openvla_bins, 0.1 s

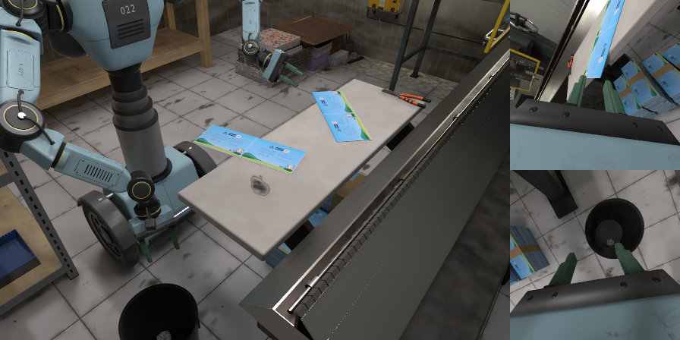R -262 230 1003, 19 91 38, -83 35 -43, 71. L 157 -334 1301, 81 55 -19, -43 79 44, 33. Camera 1315, 0 -77 -64

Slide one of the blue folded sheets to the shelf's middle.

128 128 128 128 128 128 164 132 129 133 128 143 127 75
